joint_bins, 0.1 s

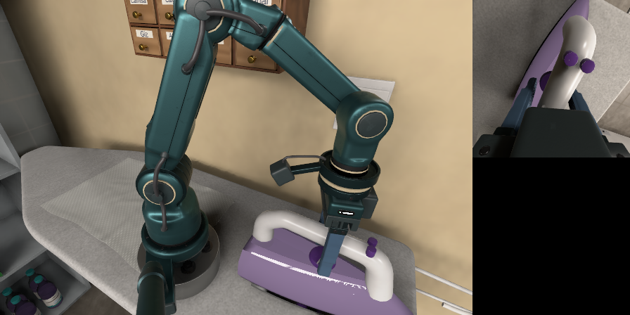R joints 16 14 114 0 52 11, 223 -107 968, 0 0 -100, -46 -89 0, 45. Camera 23 -314 1307, 22 81 -54, 97 -26 0

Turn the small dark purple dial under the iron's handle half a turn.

128 128 128 128 128 140 120
